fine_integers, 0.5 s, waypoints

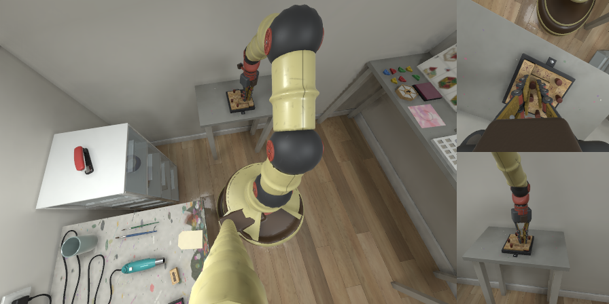R 582 -187 65, -1 0 -100, -27 96 1, 13. Camera 29 167 817, 33 -14 -93, -39 -92 0
58248,-18674,6464,4306,-31054,-74,1327

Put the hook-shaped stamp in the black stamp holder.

58303,-18706,5325,4298,-31059,-68,0
